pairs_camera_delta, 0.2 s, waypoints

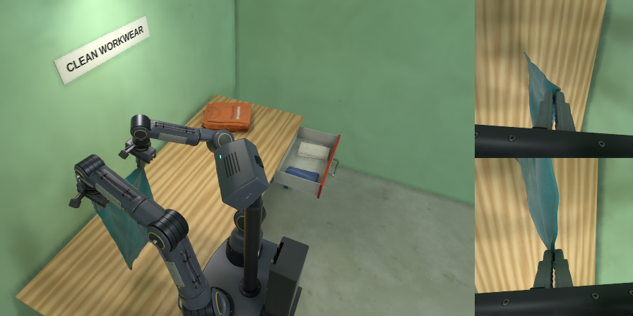R -394 31 1257, -23 63 74, -87 -47 14, 3. L -497 174 1102, -23 64 74, -87 -47 14, 4. Base. Camera 2184, -1 -73 -68

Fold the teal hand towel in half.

R: position x=+0 y=+0 z=+0 rotation rx=+0.1 ry=-0.1 rz=+0.1 grip=-3 | L: position x=+0 y=+0 z=+0 grip=+2 | base forward=+0 left=+0 turn_left=+0.0
